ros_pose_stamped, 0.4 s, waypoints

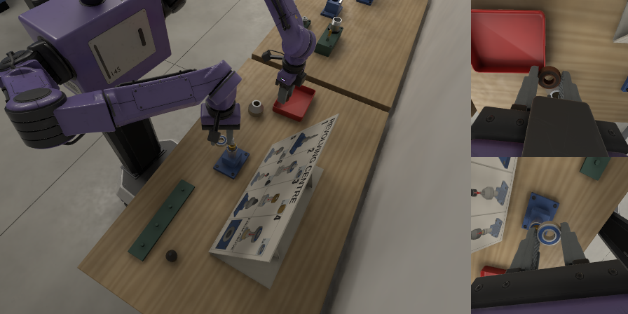R 507 -32 178, -1 0 -100, -77 -64 1, 34. L 539 280 111, 0 -1 -100, 0 -100 1, 34. Base. Camera 790 -373 809, -29 43 -85, 80 60 3
right_pose: {position: {x: 0.5074, y: -0.0323, z: 0.1778}, orientation: {x: 0.905, y: -0.426, z: -0.002, w: 0.003}}
right_gripper: {position: 0.0337}
left_pose: {position: {x: 0.5388, y: 0.2802, z: 0.1114}, orientation: {x: 1.000, y: -0.002, z: 0.001, w: 0.003}}
left_gripper: {position: 0.0336}
base: {forward: 0.0000, left: 0.0000, turn_left: 0.000}

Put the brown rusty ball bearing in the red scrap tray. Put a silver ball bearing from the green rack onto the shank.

right_pose: {position: {x: 0.5140, y: 0.0124, z: 0.1577}, orientation: {x: 0.905, y: -0.426, z: -0.001, w: 0.000}}
right_gripper: {position: 0.0004}
left_pose: {position: {x: 0.5439, y: 0.3664, z: 0.0658}, orientation: {x: 1.000, y: -0.001, z: 0.002, w: 0.001}}
left_gripper: {position: 0.0000}
base: {forward: 0.0002, left: 0.0000, turn_left: 0.000}
